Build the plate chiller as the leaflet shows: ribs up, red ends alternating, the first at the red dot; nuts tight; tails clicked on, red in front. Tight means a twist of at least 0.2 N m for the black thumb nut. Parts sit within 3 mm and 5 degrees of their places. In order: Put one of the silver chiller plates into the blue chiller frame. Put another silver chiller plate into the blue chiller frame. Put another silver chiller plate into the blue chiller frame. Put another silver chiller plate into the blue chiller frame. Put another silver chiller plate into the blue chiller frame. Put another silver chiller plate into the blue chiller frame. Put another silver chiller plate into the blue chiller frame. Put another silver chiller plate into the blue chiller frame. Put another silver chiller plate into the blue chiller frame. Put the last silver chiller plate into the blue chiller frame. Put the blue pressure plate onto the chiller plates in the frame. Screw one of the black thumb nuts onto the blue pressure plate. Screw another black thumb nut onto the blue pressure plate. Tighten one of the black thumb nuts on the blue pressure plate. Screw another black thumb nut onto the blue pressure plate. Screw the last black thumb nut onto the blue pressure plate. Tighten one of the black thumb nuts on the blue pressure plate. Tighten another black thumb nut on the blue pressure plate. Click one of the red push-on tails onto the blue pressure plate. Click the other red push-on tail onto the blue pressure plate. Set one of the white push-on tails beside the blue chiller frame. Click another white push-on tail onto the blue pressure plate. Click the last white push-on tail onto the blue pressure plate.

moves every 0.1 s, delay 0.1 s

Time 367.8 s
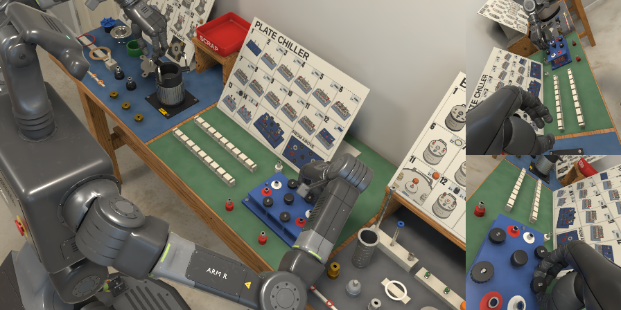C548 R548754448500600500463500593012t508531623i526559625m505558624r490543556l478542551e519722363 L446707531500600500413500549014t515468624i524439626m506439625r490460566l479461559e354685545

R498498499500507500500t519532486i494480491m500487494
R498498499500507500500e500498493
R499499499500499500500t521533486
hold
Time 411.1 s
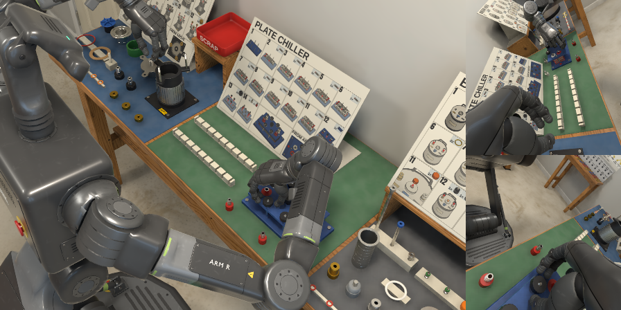C548 R522754445500600500409500542028t515525624i523567625m507568625r490541566l479539560e521720367 L446707531500600500413500549014t515468624i524439626m506439625r490460566l479461559e354685545

Rt500504500i500496500m500496500
Ri500496500m500496500
Rt500499500i500495500m500496500
Rm500495500
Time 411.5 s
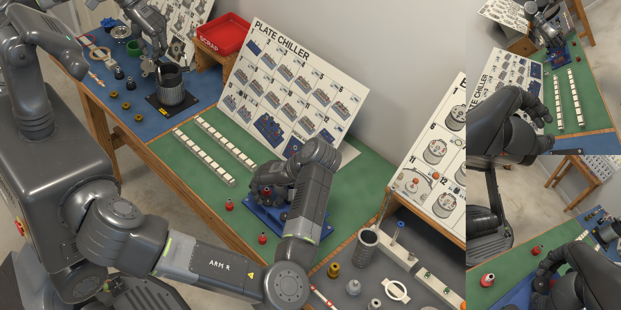C548 R522754445500600500409500542022t515527624i523563625m507564625r490541566l479539560e521720367 L446707531500600500413500549014t515468624i524439626m506439625r490460566l479461559e354685545

Ri500501500m500495500
Rt501502500i500499500m499500500
Rt501514497i499493498m499495498r500500498l500500499
Rt502524493i498488496m499491495r500500497l500500497
Rt502520494i499490496m500491496l501500497
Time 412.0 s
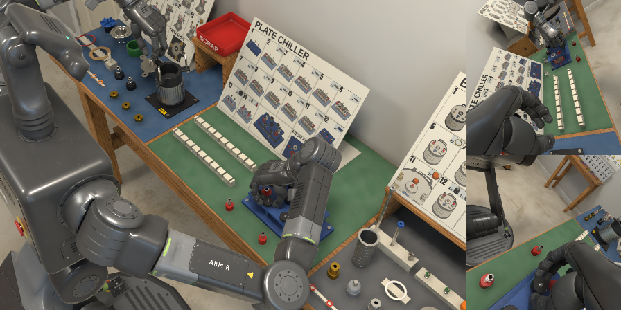C548 R522754445500600500409500542019t515527624i524561626m506562625r490541565l479539559e521720367 L446707531500600500413500549014t515468624i524439626m506439625r490460566l479461559e354685545

R499499500500503500500t502521493i498488496m500490495r500500497
R499499500500506500500m500491496r500500497l501501497
R499498499500509500500t501521493
R499498499500511500500t501523492i498488496m499490496r500500497
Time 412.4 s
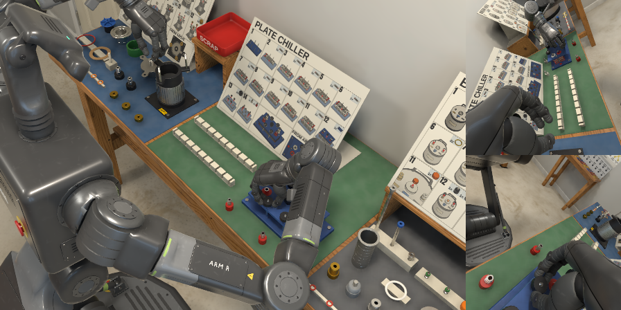C548 R522754445500600500412500547017t515529624i524561625m506561624r490541562l479539555e521720366 L446707531500600500413500549014t515468624i524439626m506439625r490460566l479461559e354685545

R500498499500513500500t502524492i498487495r500500497l500500498
R500498499501514500500t504524492l500500498
R500498499501514500500m500490495r499501497l500500498
R500498500500514500500
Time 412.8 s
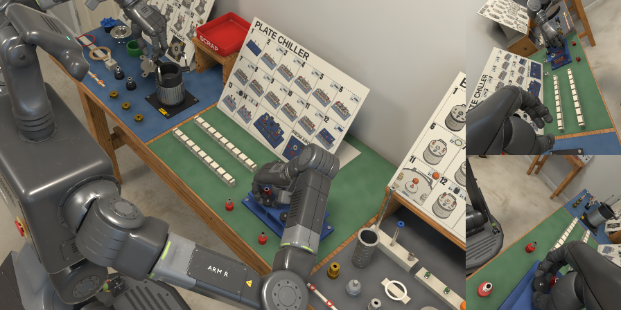C548 R522754444500600500422500562016t512529624i524560625m506561625r491540559l479540553e519721360 L446707531500600500413500549014t515468624i524439626m506439625r490460566l479461559e354685545

R500498500500514500500t507527490i497486495m500488494l500501499
R500498500500513499500t508529488i497485494m499486493r500501499
R500498500500513499500t510529488l500501499
R500498500500513500500i496486494r500501499l500501499
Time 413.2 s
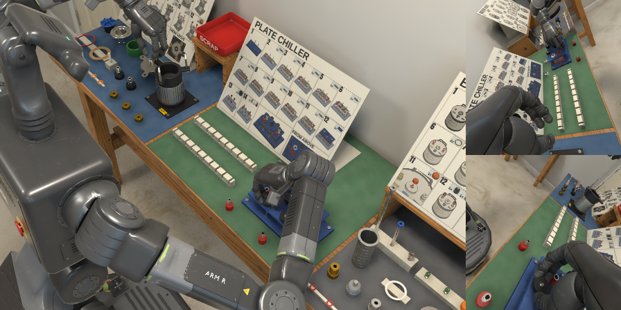C548 R522754444500600499435500576015t510530623i525559625m506561625r490542557l479541552e518721356 L446707531500600500413500549014t515468624i524439626m506439625r490460566l479461559e354685545

R500498500501510500500t512528489r500501499
R500498500501506500500
R500498500500505499500t514529488
R501498500500505500500
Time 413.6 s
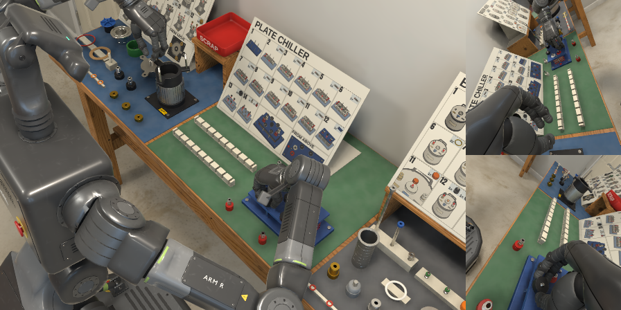C548 R521754444500600500444500583015t509530623i524559625m506561625r490543556l478542551e517721353 L446707531500600500413500549014t515468624i524439626m506439625r490460566l479461559e354685545

R501498500500505500500
R500498500500505500500
R500498500500505499500t515529488i497485494
R501498500500505500500
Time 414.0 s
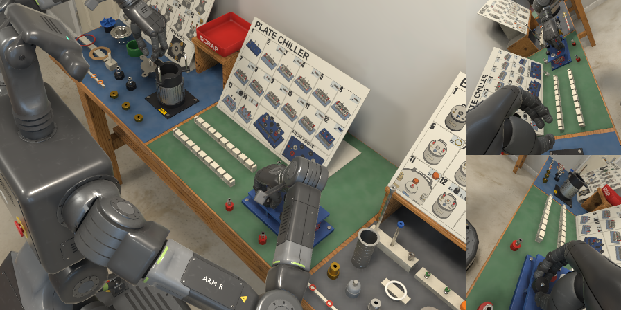C548 R521754444500600500450500587015t509530623i524559625m506562625r490543556l478542551e517720352 L446707531500600500413500549014t515468624i524439626m506439625r490460566l479461559e354685545

R501498500500505500500t516529488
R500498500500505500500
R499499500500499500500t516529488i496484493
hold
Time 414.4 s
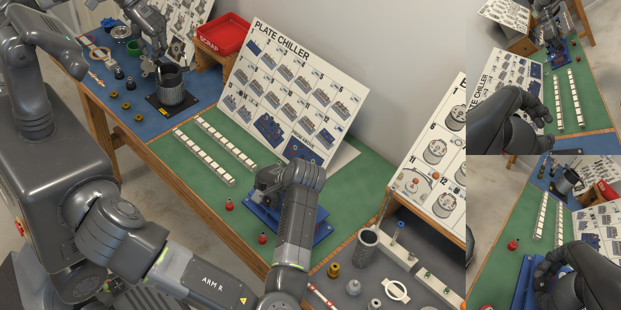C548 R521754444500600500455500589015t510530623i525558625m506562625r490543556l478542551e517720352 L446707531500600500413500549014t515468624i524439626m506439625r490460566l479461559e354685545

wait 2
R499499499t515530487i495484493
Rt510519494i497490496m500491496
Rt502503499i499498499m500498499
Rt500499500i500501500m500501500
Rt500499500i500502500m500501500
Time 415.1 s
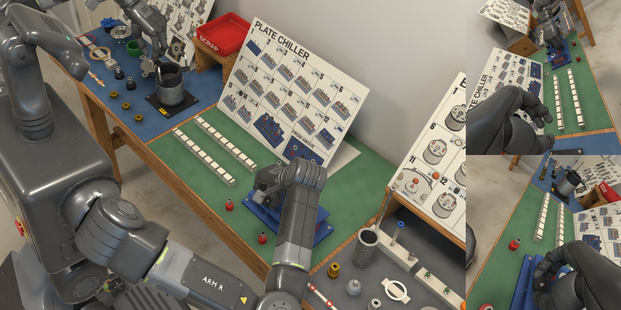C548 R521754444499600500452500588017t511529624i526559625m506562625r490543556l478542551e517720352 L446707531500600500413500549014t515468624i524439626m506439625r490460566l479461559e354685545

Rt501499500i500502500m500502500
Rt501498500i500502500m500502500
Rt502494500i500510500m500508500r500499502l500499502
Rt503493500i499512500r500499504l500499503
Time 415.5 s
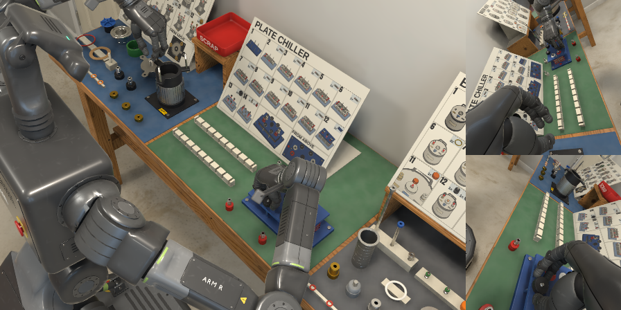C548 R521754444499600500452500588024t512525624i526563625m506566625r490542556l478541551e517720352 L446707531500600500413500549014t515468624i524439626m506439625r490460566l479461559e354685545

Rt503496500i498509500m500505500r500497505l501498506
Rt502499500i498503500r500499506l500500504
Rl500499502
Rr500500504l500500502
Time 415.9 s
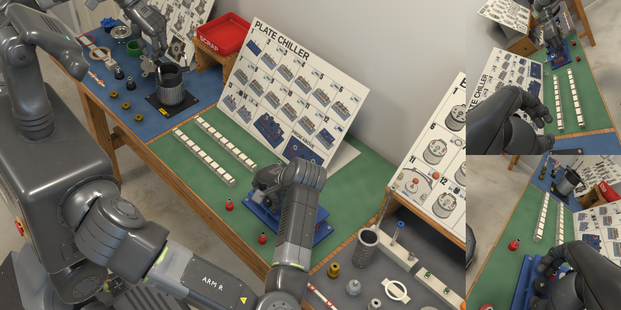C548 R521754444499600500452500588035t515521624i524572625m506571625r490540563l478540556e517720352 L446707531500600500413500549014t515468624i524439626m506439625r490460566l479461559e354685545

hold
Rr500500502
R500494499500499500500l500500502
R499483497501498499500
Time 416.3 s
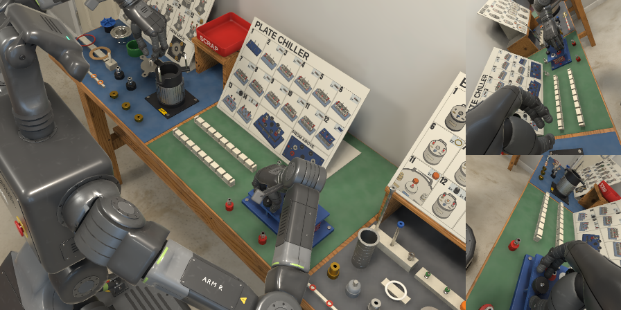C548 R521753444499600500452500588035t515521624i524571625m506571625r490540565l478540558e517720352 L446707531500600500413500549014t515468624i524439626m506439625r490460566l479461559e354685545

R498477494502495498500
R496484487504489496500l501499501
R495495482505484495500
R495499479506482494500
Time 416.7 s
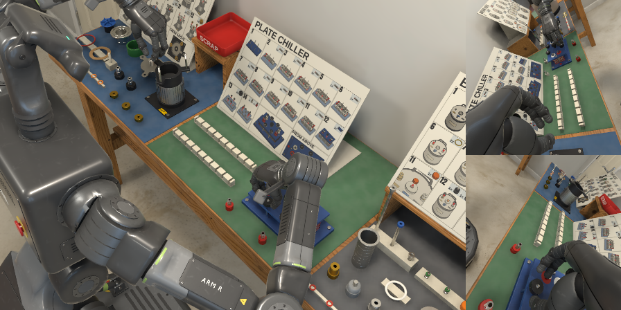C548 R520747440504600505440499580035t515521624i524571625m506571625r490540566l479539560e517717348 L446707531500600500413500549014t515468624i524439626m506439625r490460566l479461559e354685545

R496500478507481494500
R496502478507481494500
R495507479506483494500
R496513482505484494500
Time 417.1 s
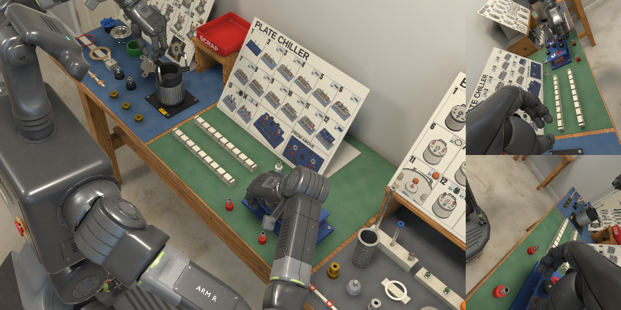C548 R519749432511598516421498562035t515521624i524571625m506571625r490540566l479539560e513715340 L446707531500600500413500549014t515468624i524439626m506439625r490460566l479461559e354685545

R497517485504487495500
R498517489503491497500
R499513494501495499500
R499507498
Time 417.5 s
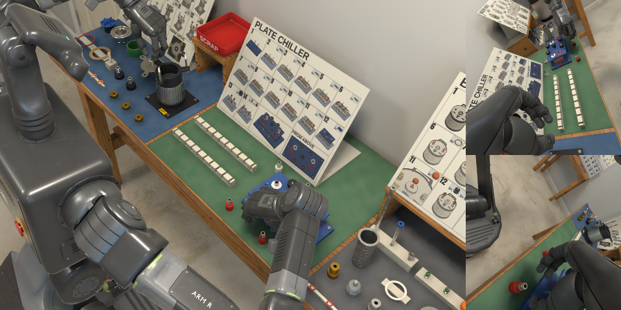C548 R518755427513597522413500550035t515521624i524571625m506571625r490540566l479539560e511716336 L446707531500600500413500549014t515468624i524439626m506439625r490460566l479461559e354685545

R499503500
hold
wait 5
R500499501
hold
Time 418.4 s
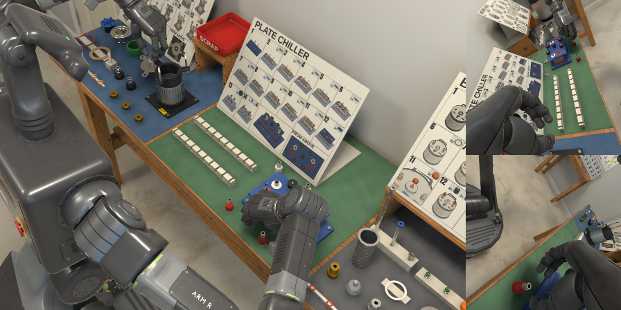C548 R518756427512597522413500550035t515521624i524571625m506571625r490540566l479539560e511716336 L446707531500600500413500549014t515468624i524439626m506439625r490460566l479461559e354685545

R500500500
hold
R500500499
R500507498
R500516498501500500500
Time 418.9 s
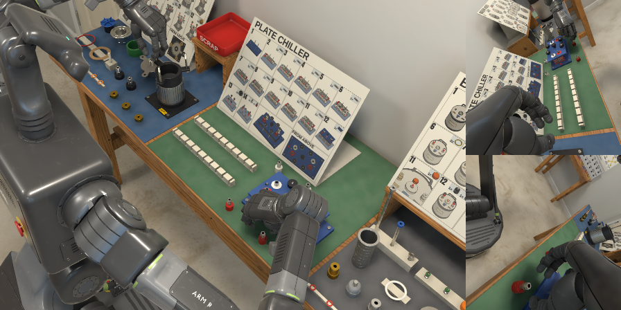C548 R518757427512597522413500550035t515521624i524571625m506571625r490540566l479539560e511716336 L446707531500600500413500549014t515468624i524439626m506439625r490460566l479461559e354685545

R500520498
R500519499
R500516500
R499514499
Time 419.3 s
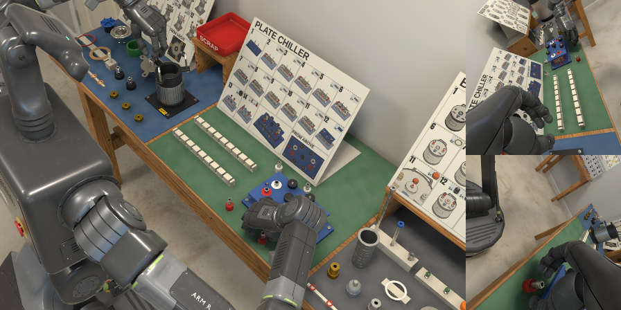C548 R518765427512597523413499550035t515521624i524571625m506571625r490540566l479539560e509719335 L446707531500600500413500549014t515468624i524439626m506439625r490460566l479461559e354685545

R500510499
R500506499
hold
R499500500
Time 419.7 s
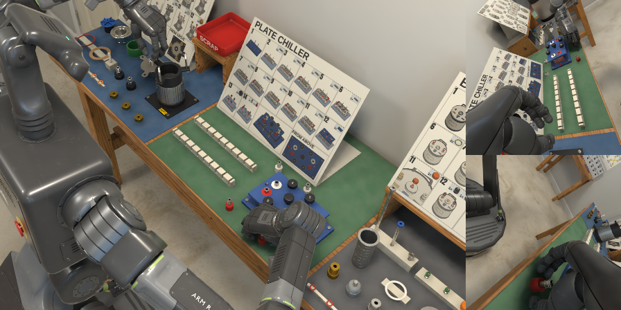C548 R518769427512597523413499550035t515521624i524571625m506571625r490540566l479539560e509720335 L446707531500600500413500549014t515468624i524439626m506439625r490460566l479461559e354685545

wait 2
Rm500499500
Rt500504500i500496500m500496500
hold
Rm500496500
Rt500503500i500496500m500496500
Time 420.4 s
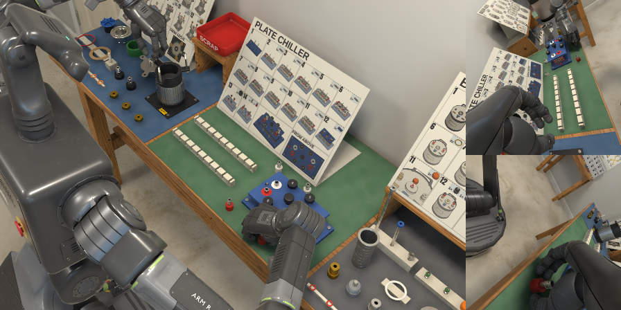C548 R518769427512597523413499550028t515525624i524568625m506567625r490540566l479539560e509720335 L446707531500600500413500549014t515468624i524439626m506439625r490460566l479461559e354685545

Rm500496500
Rt500503500i500496500m500496500
Rt500503500i500496500m501496500
Rt500503500m501496500
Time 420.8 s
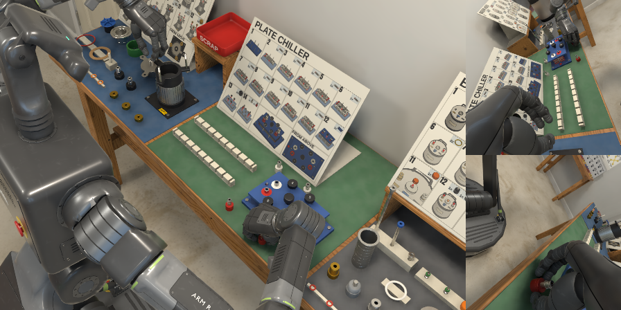C548 R518769427512597523413499550020t515528624i524563625m506562625r490540566l479539560e509720335 L446707531500600500413500549014t515468624i524439626m506439625r490460566l479461559e354685545

Rt500503500i500496500m500495500
Rt500503500i500496500m500495500
Rt500499500i500496500m499500500
Ri500496500
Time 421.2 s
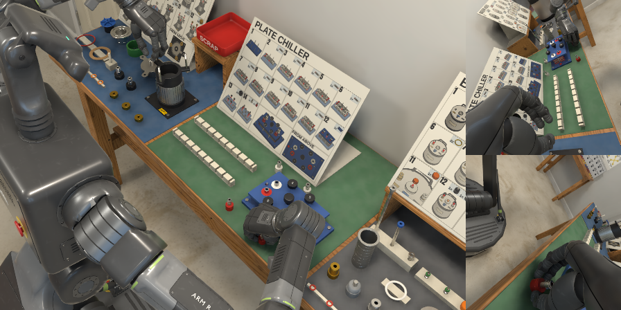C548 R518768427512597523413499550016t515529624i524559625m506559626r490540566l479539560e509720335 L446707531500600500413500549014t515468624i524439626m506439625r490460566l479461559e354685545

Rt500504500i500499500m500497499
Rt501513497i499497499m500493498r500500498l500501498
Rt501516496i499496498m500492497r500500497l501500497
Ri499495498
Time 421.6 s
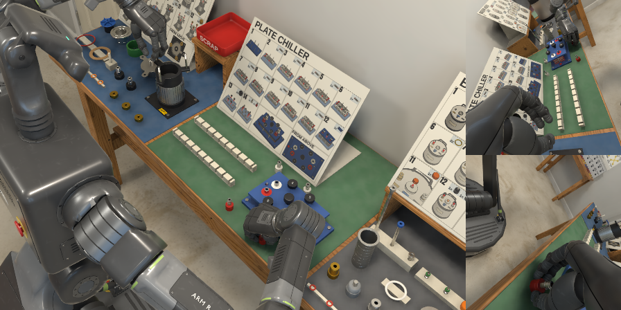C548 R518769427512597523413499550013t515530624i524558625m506559626r490540564l479539558e509720335 L446707531500600500413500549014t515468624i524439626m506439625r490460566l479461559e354685545

Rt501515496m500492497r500500497l501500497
Rm500492496r500500497
Rt501515495i499494498m499491496l500500497
R500499500r500500497l500500498
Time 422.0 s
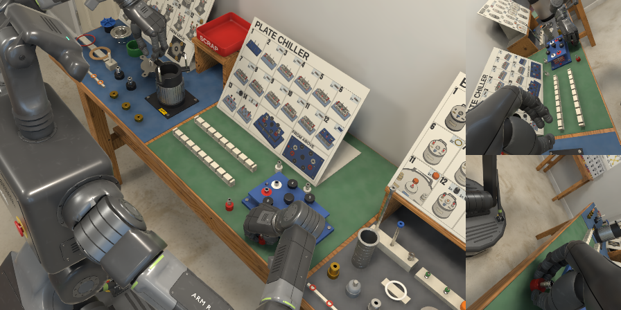C548 R518769427512597523413499550013t515531624i524558625m507559626r490540561l479539555e509720335 L446707531500600500413500549014t515468624i524439626m506439625r490460566l479461559e354685545

R501488500t501516495l500500498
R502474500500502500500r500501497l500501498
R507458501499506500500i498493497
R512450503499510501500m500491496e509482501
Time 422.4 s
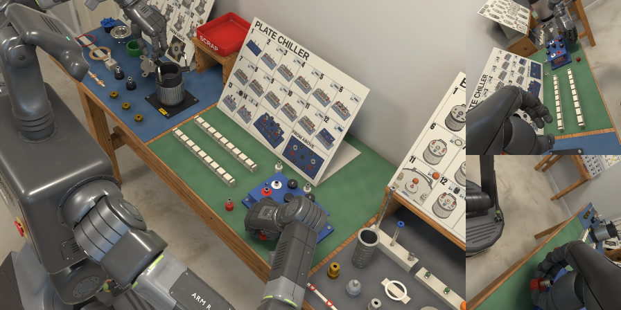C548 R519759427513597522415500553012t515532624i524558625m505558625r491541558l479540552e510717335 L446707531500600500413500549014t515468624i524439626m506439625r490460566l479461559e354685545

R517453505499514502500t502516495r499501499l500501499
R520464505498518502500i498492497r499501499
R522479505498520502500t502517494l500501499
R523492505498520502500m500490495r500501499l500501499
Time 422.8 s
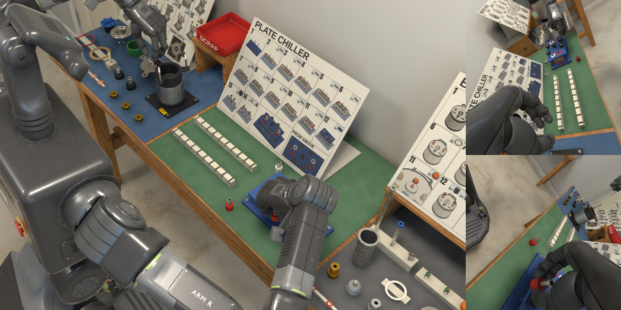C548 R527744429515598516430499571012t515532624i524559625m505558625r490542557l478541552e513712336 L446707531500600500413500549014t515468624i524439626m506439625r490460566l479461559e354686545

R522500505499520502500t502518494
R522502505499520502500r500501499
R520505504498519501500t501518494i498491497
R518508504498517501500t501519494
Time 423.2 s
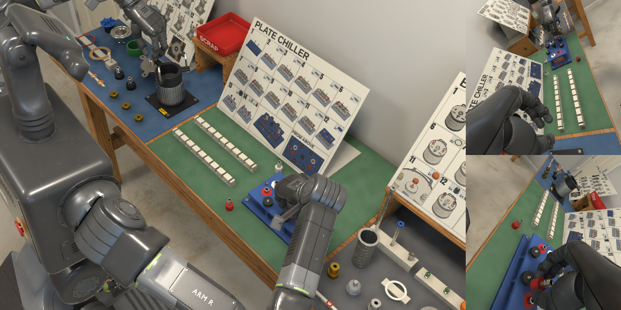C548 R537745431516598509453499588012t515532624i523559625m506558625r490542556l478542551e513712337 L446707531500600500413500549014t515468624i524439626m506439625r490460566l479461559e354686545

R513509503499513501500
R508508502500508500500
R504506500500504500500
R501503500
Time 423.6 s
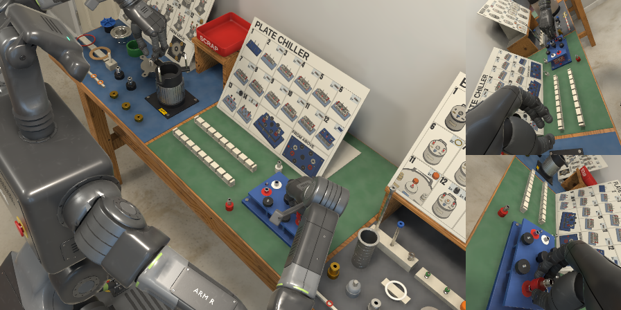C548 R541749432516599506465500594012t515532624i523559625m506558625r490543556l478542551e513713338 L446707531500600500413500549014t515468624i524439626m506439625r490460566l479461559e354686545

R500501500
hold
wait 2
R500501499
R501504498501500500500
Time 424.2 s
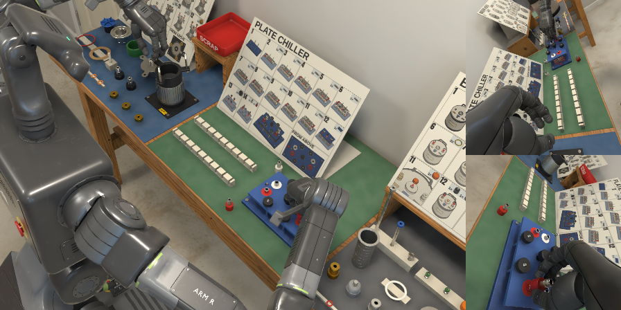C548 R541749432516599506465500594012t515532624i523559625m506558625r490543556l478542551e513714338 L446707531500600500413500549014t515468624i524439626m506439625r490460566l479461559e354686545

R501505499
R501503500501500500500
R500501501
R498500501
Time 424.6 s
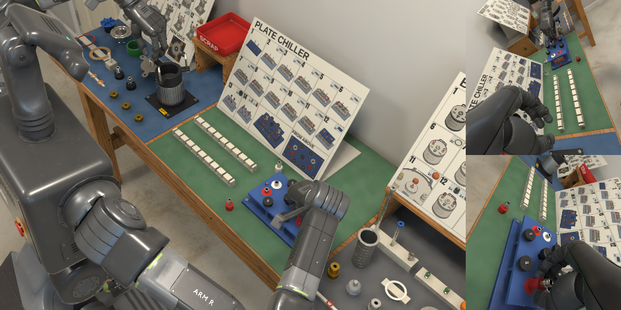C548 R541751431515599507465499594012t515532624i523559625m506558625r490543556l478542551e513714338 L446707531500600500413500549014t515468624i524439626m506439625r490460566l479461559e354686545

R497500500
R498500498
R500499497
R502499497
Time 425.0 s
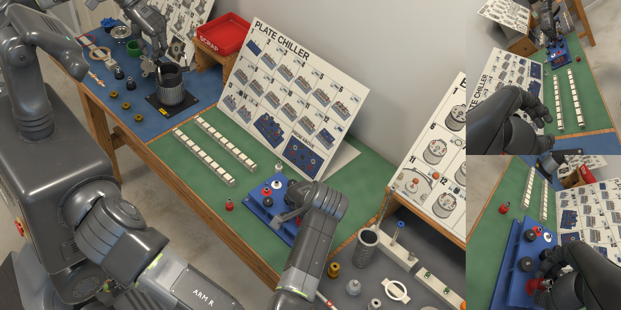C548 R541752431515599507465498594011t515532624i523558625m506558625r490543556l478542551e513714337 L446707531500600500413500549014t515468624i524439626m506439625r490460566l479461559e354686545

R502499499
R502500500
R502500501
R501500502
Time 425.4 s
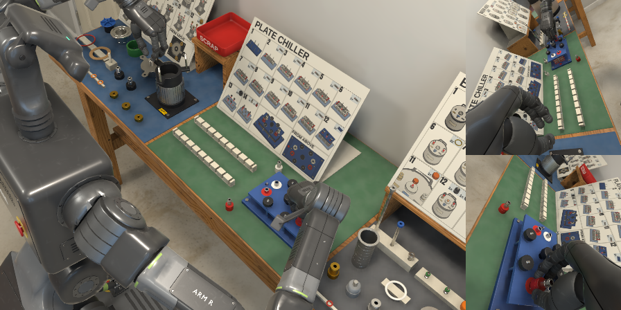C548 R541752431515599507465498594011t515532624i523559625m506558625r490543556l478542551e513714338 L446707531500600500413500549014t515468624i524439626m506439625r490460566l479461559e354686545

R500500502
R498500501
R497500500
R498500498
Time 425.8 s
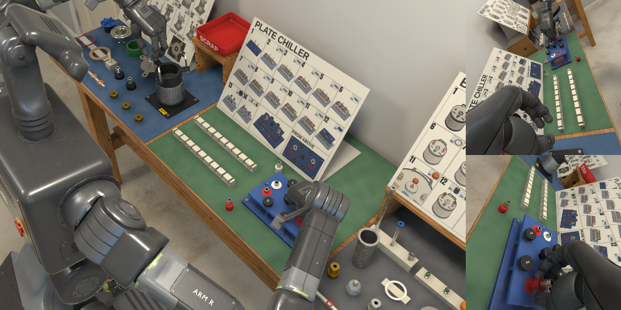C548 R541752431515599507465499594011t515532624i523559625m506558625r490543556l478542551e513714338 L446707531500600500413500549014t515468624i524439626m506439625r490460566l479461559e354686545

R499500498
R500501499
R501503500
R501503500
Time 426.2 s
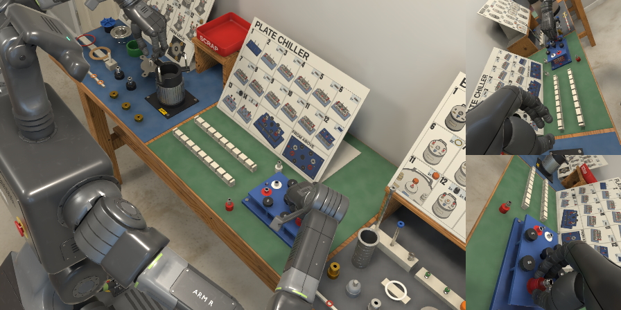C548 R541752431515599507465498594011t515532624i523559625m506558625r490543556l478542551e512714337 L446707531500600500413500549014t515468624i524439626m506439625r490460566l479461559e354686545

R500503500
R499503500
R499503500
R500504500
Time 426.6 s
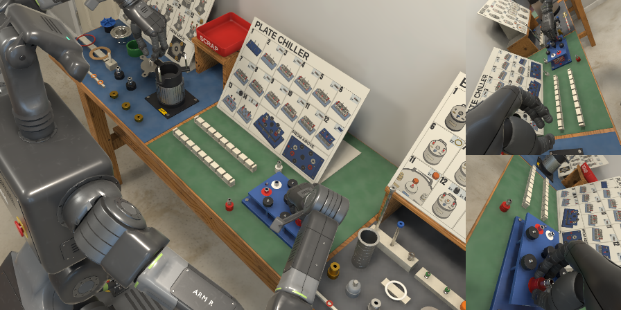C548 R541754431516598507465498594011t515532624i523559625m506558625r490543556l478542551e512715337 L446707531500600500413500549014t515468624i524439626m506439625r490460566l479461559e354686545

R500505500
R500505500
R500506499
R499507500t501517494i499492498m500492497
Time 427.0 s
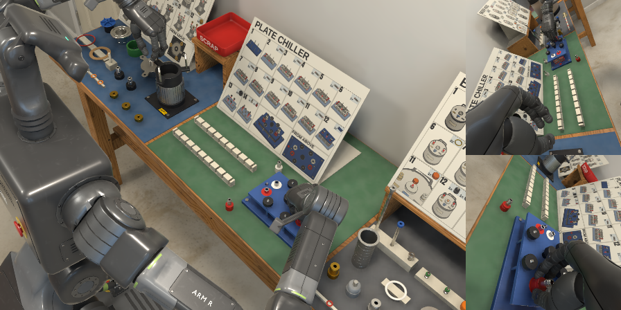C548 R541754431516598508465498594005t516535623i523557624m505554623r490543556l478542551e512715337 L446707531500600500413500549014t515468624i524439626m506439625r490460566l479461559e354686545

R499507499i499492497
R499506499
R498505499t500518493i498491497m500492497
R498504500
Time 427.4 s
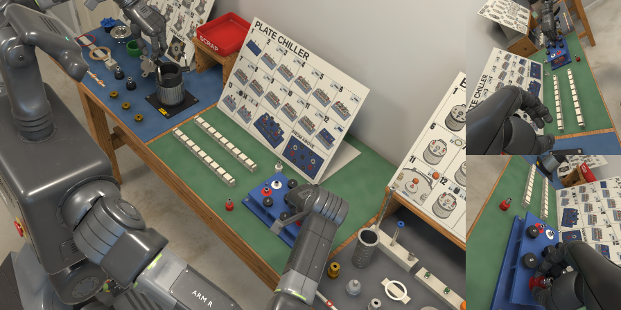C548 R542754431516598508466498594003t518536623i525557625m505551623r490543556l478542551e512715337 L446707531500600500413500549014t515468624i524439626m506439625r490460566l479461559e354686545

R497504500
R497504501t500516494i497488496
hold
hold
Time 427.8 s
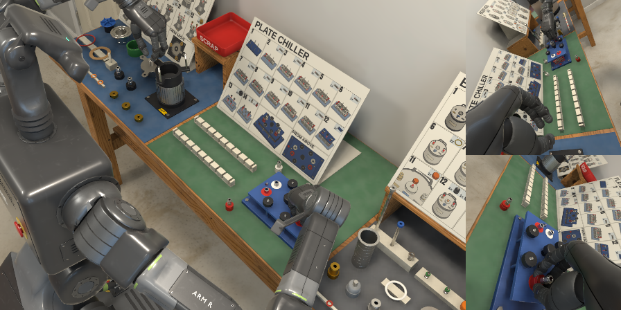C548 R542754430516598508465498594000t518540622i526559626m505544620r490543556l478542551e512715337 L446707531500600500413500549014t515468624i524439626m506439625r490460566l479461559e354686545

Rt500515495i496486495
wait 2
Rt499516494m501501502
hold
Ri495486495m500500501
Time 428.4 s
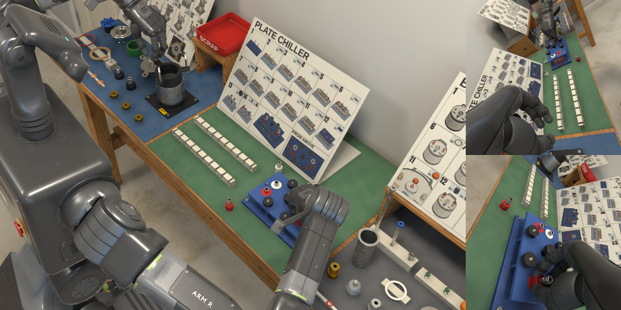C548 R542753430517598508465498594000t518539623i526559626m505543619r490543556l478542551e512714337 L446707531500600500413500549014t515468624i524439626m506439625r490460566l479461559e354686545

Rt500517494i495485495
hold
hold
Rt500517493
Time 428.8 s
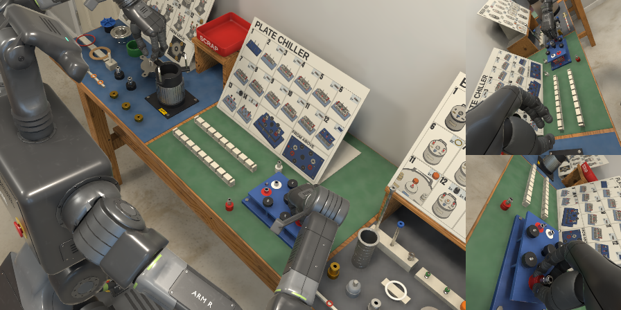C548 R542753430517598507465499594000t518540623i525559627m505541619r490543556l478542551e512714337 L446707531500600500413500549014t515468624i524439626m506439625r490460566l479461559e354686545

Ri496484494m500501501
hold
hold
hold
hold
